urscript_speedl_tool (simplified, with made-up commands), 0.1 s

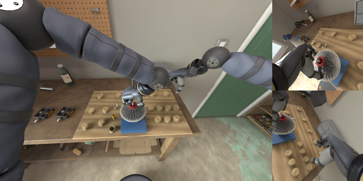R 195 317 381, 1 100 0, -62 0 79, 47, tips 15 15 124, 24 78 125, 7 78 125, -10 41 66, -21 39 59. L -17 356 309, 0 100 1, 88 0 -47, 31, tips 15 -15 108, 16 -79 108, 6 -43 74, -10 -40 66, -22 -39 59. Base. Camera 543, 0 66 75, 100 0 0

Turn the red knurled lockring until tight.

right: speedl(in_tool([0.000, 0.000, 0.000, 0.00, 0.00, 0.00]), a=5)
right: rq_move(130)
right: set_thumb([0.000, 0.000, 0.000])
right: set_index([0.000, 0.000, 0.000])
right: set_middle([0.000, 0.000, 0.000])
right: set_ring([0.000, 0.000, 0.000])
right: set_little([0.000, 0.000, 0.000])
left: speedl(in_tool([0.000, -0.002, 0.009, 0.02, 0.02, -1.65]), a=5)
left: rq_move(171)
left: set_thumb([0.000, 0.000, 0.000])
left: set_index([0.000, 0.000, 0.000])
left: set_middle([0.000, 0.000, 0.000])
left: set_ring([0.000, 0.000, 0.000])
left: set_little([0.000, 0.000, 0.000])
set_base([0.000, 0.000, 0.00])
